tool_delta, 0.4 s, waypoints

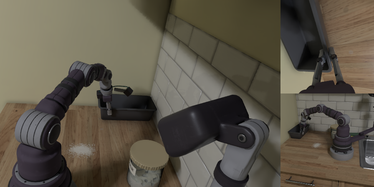R -44 489 776, 15 93 32, 19 29 -94, 9. Camera 550, 8 45 89, 99 -17 0

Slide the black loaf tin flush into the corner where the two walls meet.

R505495503500500500492
